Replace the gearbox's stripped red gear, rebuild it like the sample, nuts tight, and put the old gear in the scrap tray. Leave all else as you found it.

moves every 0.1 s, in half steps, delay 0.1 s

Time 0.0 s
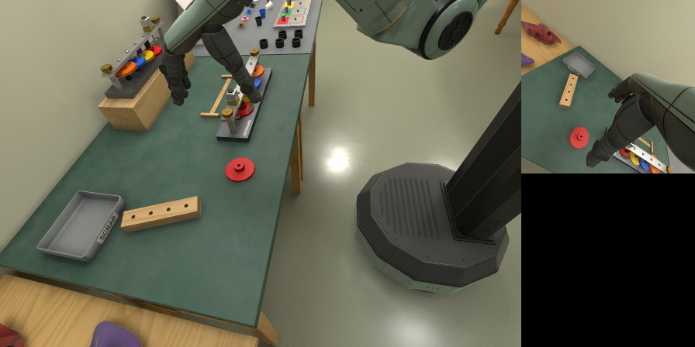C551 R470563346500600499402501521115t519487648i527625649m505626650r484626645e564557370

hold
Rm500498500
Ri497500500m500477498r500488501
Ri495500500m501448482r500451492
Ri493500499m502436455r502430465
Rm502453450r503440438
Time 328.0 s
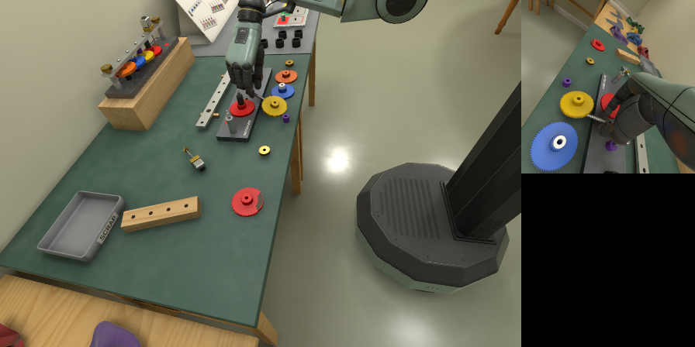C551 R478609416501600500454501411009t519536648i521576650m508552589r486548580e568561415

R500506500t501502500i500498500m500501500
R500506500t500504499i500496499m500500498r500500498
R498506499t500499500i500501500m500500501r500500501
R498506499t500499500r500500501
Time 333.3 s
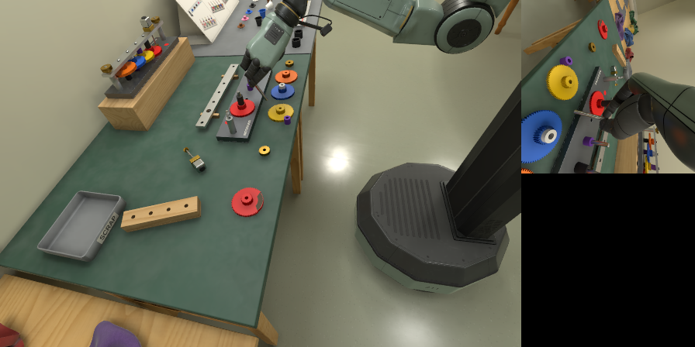C551 R479601415447580528454501411000t520546648i522567650m508555576r486551567e598576403

R503490499506500513500
R503490499507500514500
R503494499508500517500
R503496499509500520500
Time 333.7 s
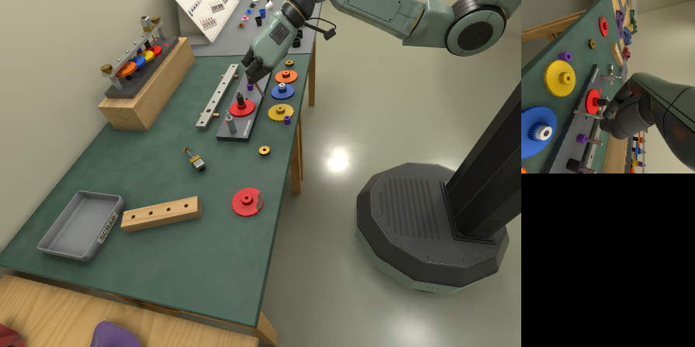C551 R479598415439573532454500411000t520546648i522567650m508555576r486551567e603578401

R504498498510500521500
R504500498511500519500
R506502499511500519500
R504502501510500521500
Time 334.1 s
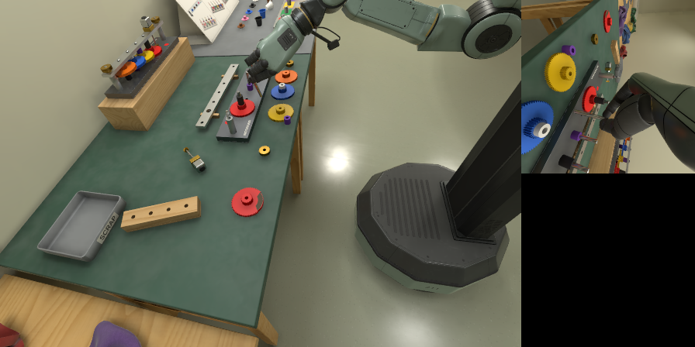C551 R479597415429560537454500411000t520546648i522567650m508555576r486551567e611579398

R503502499509500520500
R501504498507500514500
R501504498505500510500
R503502499505500508500
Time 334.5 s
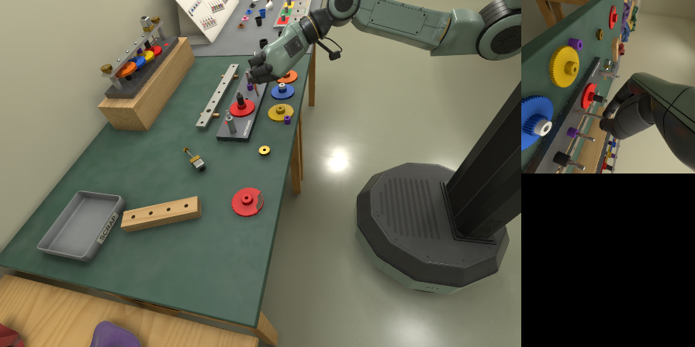C551 R479597415422548541454500411000t520546648i522567650m508555576r486551567e618580396

hold
hold
hold
R496498499499500502500
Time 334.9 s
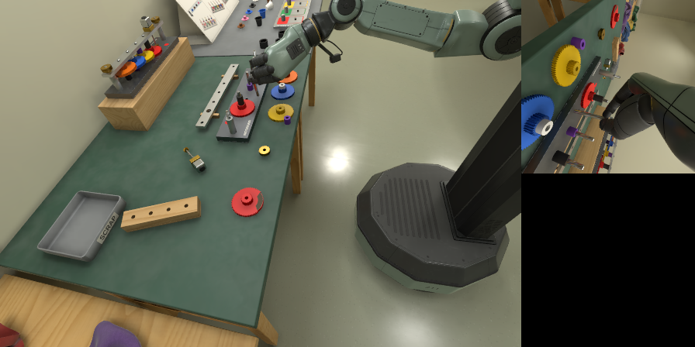C551 R480597415421545541454500411000t520546648i522567650m508555576r486551567e619580396

R494498498
R491498499496500502500
R488496500496500502500
R486498503496500502500
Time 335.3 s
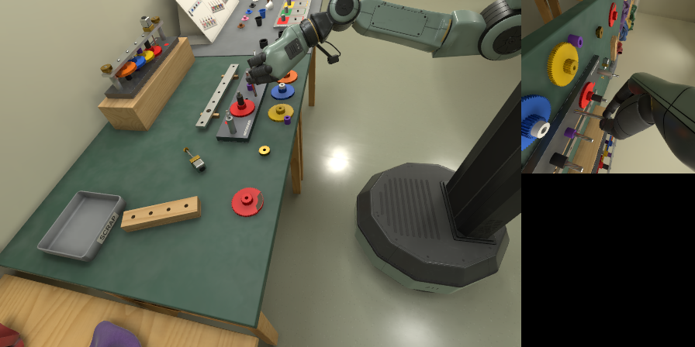C551 R478597415420545541454498411000t520546648i522567650m508555576r486551567e618580396

R484500502495500504500
R484502502495500504500
R484502502495500504500
R487500501495500504500
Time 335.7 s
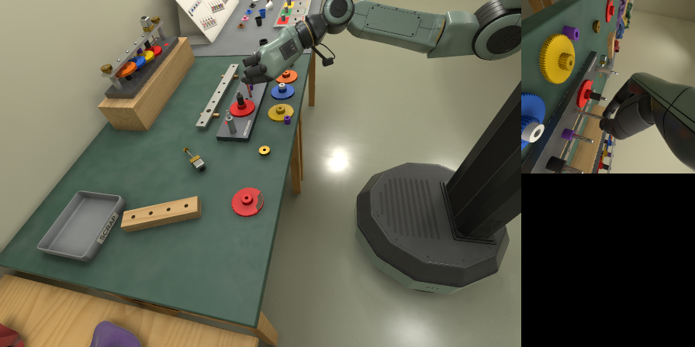C551 R475597415419544539454493412000t520546648i522567650m508555576r486551567e616579397

R490502501496500502500
R493502500
R496500499499500502500
hold
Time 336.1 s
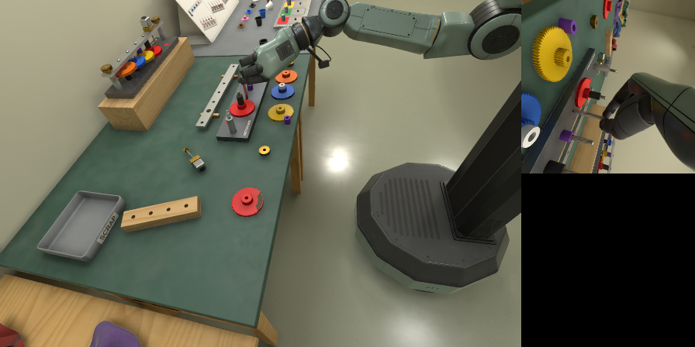C551 R472597415419544538454491412000t520546648i522567650m508555576r486551567e614579397

R498500499
hold
R500500500
hold
R499500502
hold
R499502502
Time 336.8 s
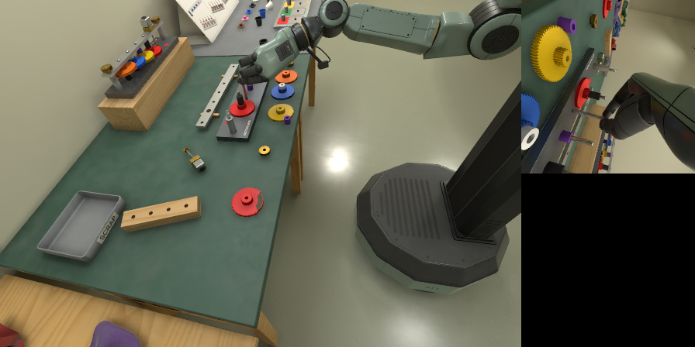C551 R472597415418544538454490412000t520546648i522567650m508555576r486551567e614579397

R500504500
Rt501510497i502488496
R500502500
hold
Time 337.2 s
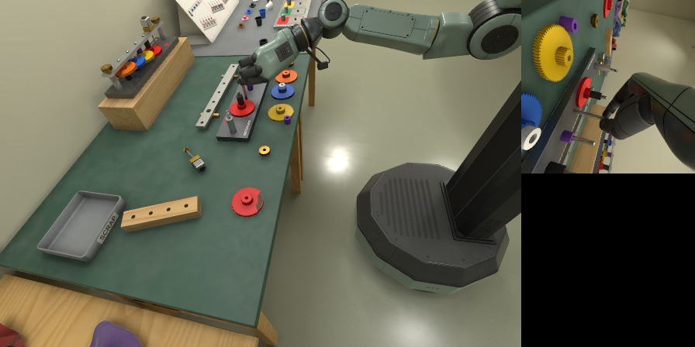C551 R472598415418544538454490412000t520546648i522567650m508555576r486551567e614579397

R497502501
R498504499
R500500500
hold
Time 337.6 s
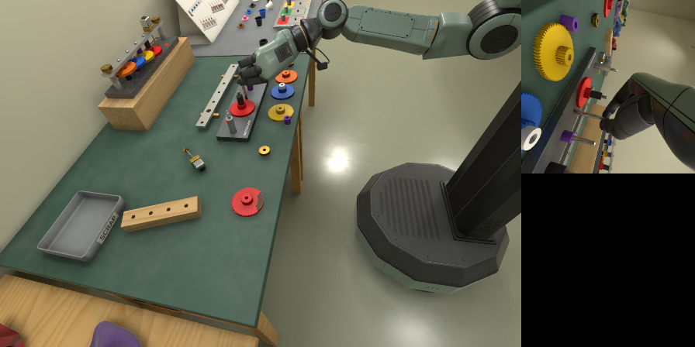C551 R472598415418543538454490412000t519545648i522567650m508555576r486551567e613579397

hold
hold
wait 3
R501500498
hold
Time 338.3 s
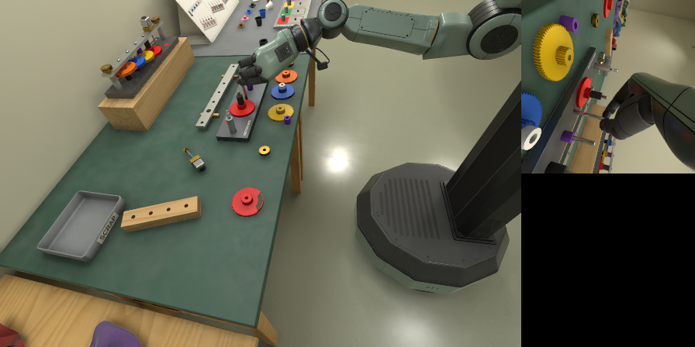C551 R472598415418544538454490412000t519545648i522567650m508555576r486551567e613579397

hold
R501500498
Rt503511497i502489496
R500502500
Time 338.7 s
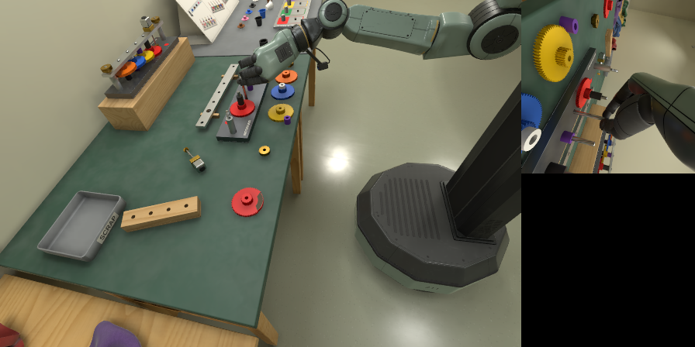C551 R472598415418544538454490412000t519545648i522567650m508554576r486551567e614579397

R500502500
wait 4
R500500500
hold
hold
hold
R500498500
R500496500
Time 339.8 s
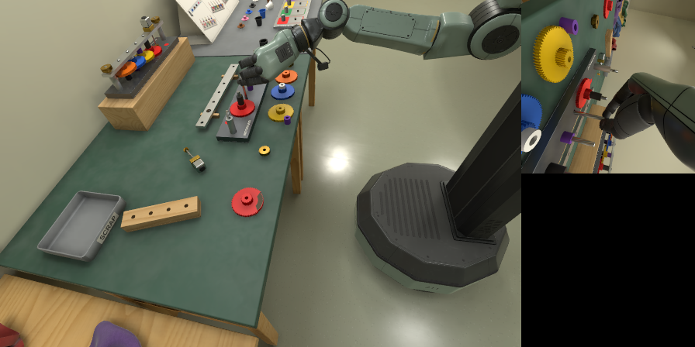C551 R472598415418544538454490412000t520545648i522567650m508555576r486551567e614579397

hold
hold
R499498502
hold
hold
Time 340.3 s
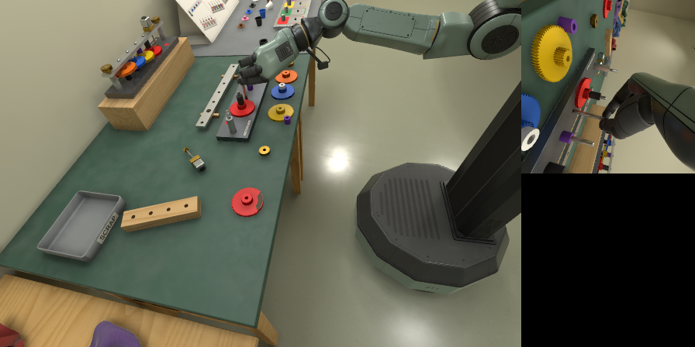C551 R472597415418544538454490412000t520545648i522567650m508555576r486551567e614579397

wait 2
R501502498
hold
R501502498
R502504501
R502504501
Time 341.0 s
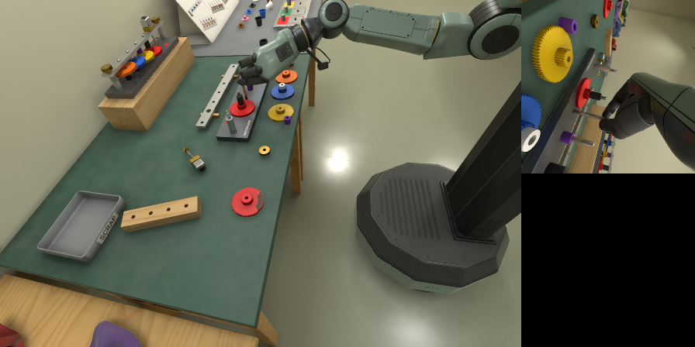C551 R472598415418544538454490412000t520545648i522567650m508555576r486551567e614579397

R500504500
R500504500
R500506500
R500506500
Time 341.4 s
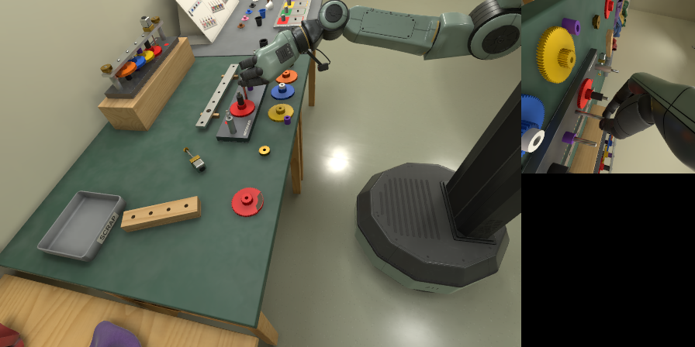C551 R472599415418544538454490412000t520545648i522567650m508555576r486551567e614579397

R500506500
R501506498
R500504500
R500504500
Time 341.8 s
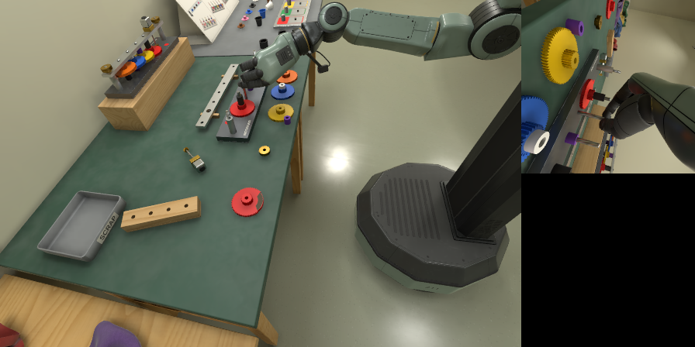C551 R472600415418544538454490412000t520545648i522567650m508555576r486551567e614579397

hold
R498502499
R498504499
R499504502
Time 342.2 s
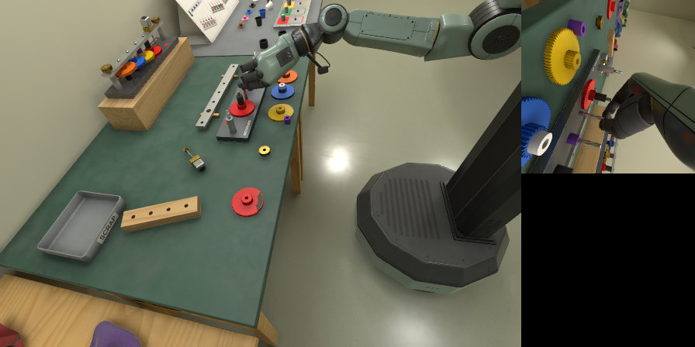C551 R472601415418544538454490412000t520545648i522567650m508555576r486551567e614579397

hold
R500502500
hold
hold
R500500500
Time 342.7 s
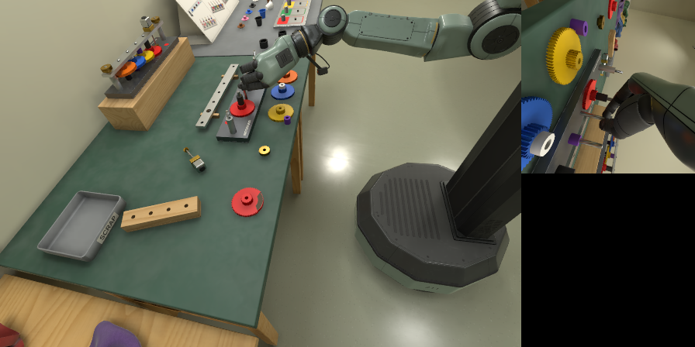C551 R472602415418543538454490412000t520545648i522567650m508555576r486551567e614579397

hold
R500502500
hold
R500504500
R499506502
R500500500
hold
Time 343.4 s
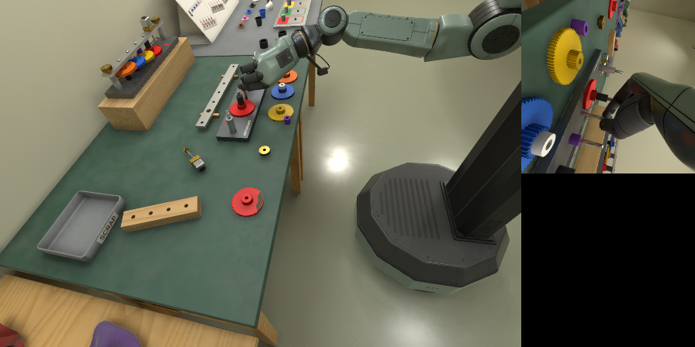C551 R472602415418543538454490412000t519545648i522567650m508555576r486551567e614579397

hold
hold
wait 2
R499500502t502509497i501491497
Rt501503499i500497499
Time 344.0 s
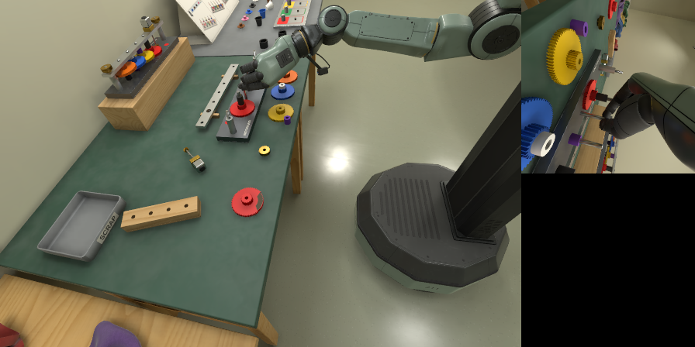C551 R472602415418544538454490412000t520545648i522567650m508555576r486551567e614579397

Rt500499500i500501500
hold
Rt500499500i500501500
hold
Rt501497500i500502500
Rt500493500i499507500m500500502r500499503
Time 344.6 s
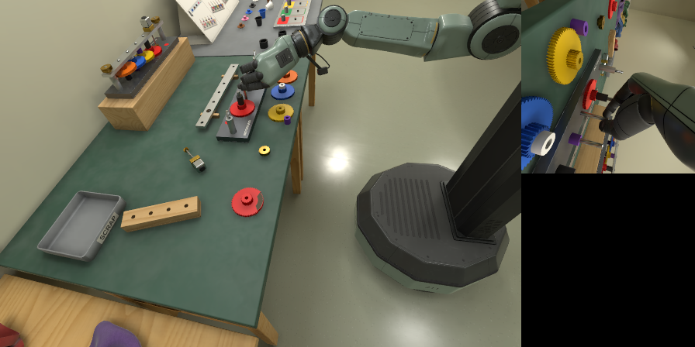C551 R472602415418544538454490412000t519543648i522569650m508555576r486551567e614579397

Rt500493500i499508500m500498508r500499506
Ri499506500m500499505r500499506
Rm500499508r500499507
Rm500500506r500499506
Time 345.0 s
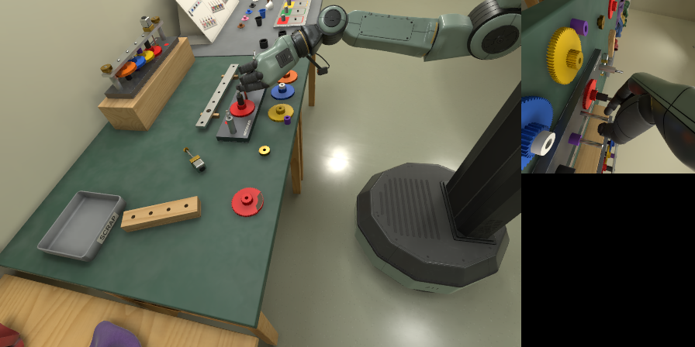C551 R472602415418544538454490412010t519536648i521576650m508553582r486550573e614579397

Rm500500506r500499505
Rr500499503
Rm500500502
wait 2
R504492498
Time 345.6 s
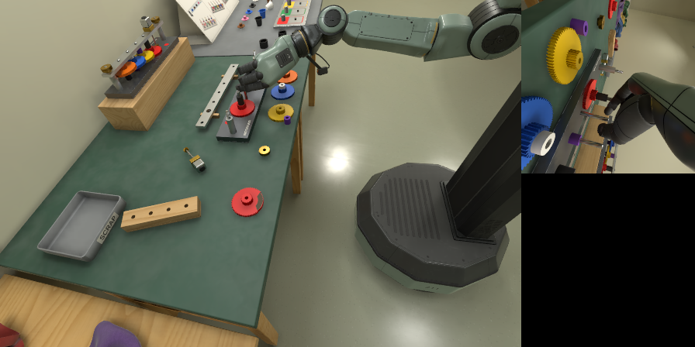C551 R472602415418544538454490412010t520536648i521577650m508553589r487548580e614579397

R509484497t500499500i500501500
R515476495
R518468495498500499500
R518466498496504495500
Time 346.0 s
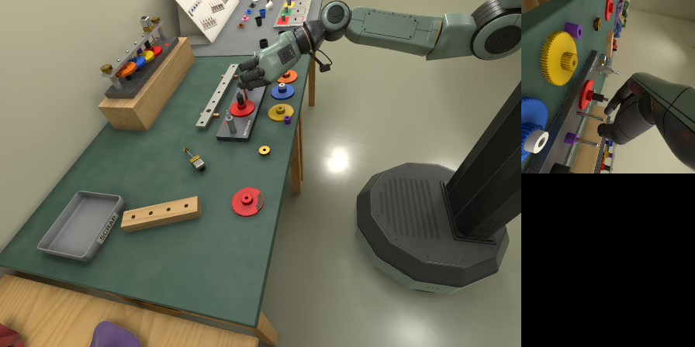C551 R474599414418544538454490412011t519535648i521577650m508553589r487548580e616579397

R519468503492510490500
R520472510491514485500
R518476516489516481500t500499500i499501500
R517478518486516481500
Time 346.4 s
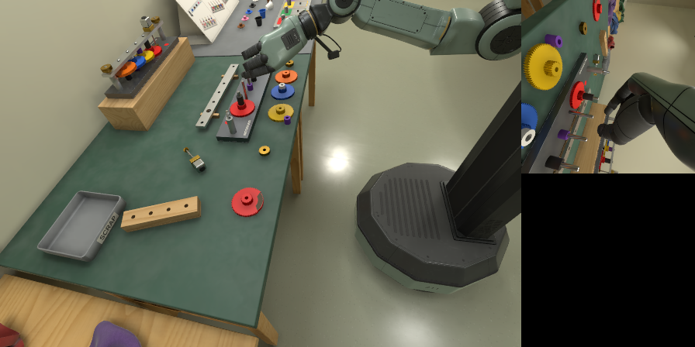C551 R479592415424551541447489416011t519535648i521578650m508553589r487548580e617580396

R517480518486518481500
R517480518487518480500
R516478520487518480500t500499500i500501500
R516480520487518480500
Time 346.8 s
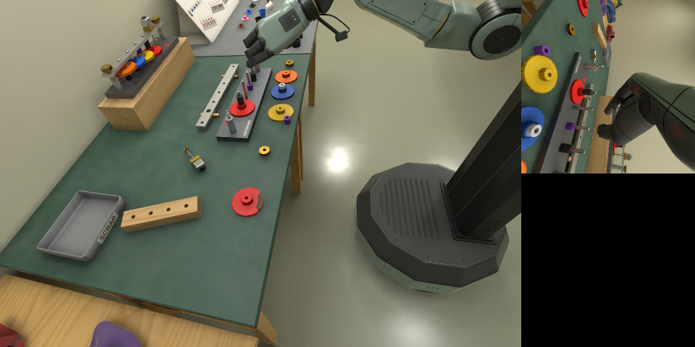C551 R483588419439566543435490424013t519534648i520578650m508553589r487548580e614579397

R516482520487518480500
R519482519487518480500
R519480519486518481500
R519486522485520486500
